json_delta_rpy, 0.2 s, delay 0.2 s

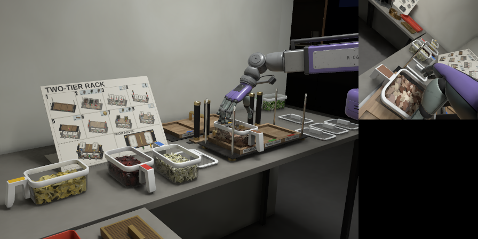R 312 514 923, 1 -1 -100, -40 92 -1, 93, tips 15 -18 118, 21 112 114, 4 114 119, -12 113 115, -28 109 93. Base. Camera -870 999 1274, 94 -21 -27, -21 -98 0

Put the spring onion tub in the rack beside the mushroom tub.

{"arm": {"thumb": {"thumb_x": 0.4, "thumb_y": 1.0, "thumb_z": 0.9}, "index": {"index_x": -0.1, "index_y": -1.6, "index_z": 0.7}, "middle": {"middle_x": 0.9, "middle_y": -1.0, "middle_z": -0.1}, "ring": {"ring_x": 0.1, "ring_y": -1.0, "ring_z": -0.3}}}
